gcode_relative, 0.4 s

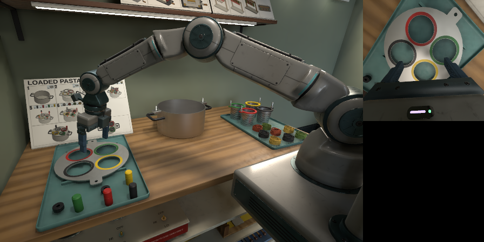R 541 537 970, 13 13 -98, 70 -71 0, 98. Base. Camera -141 531 1308, 83 -42 -38, -44 -90 2

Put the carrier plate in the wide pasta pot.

G91 G1 X8.2 Y8.0 Z-48.7 A0.0 B0.0 C0.0 S97.6
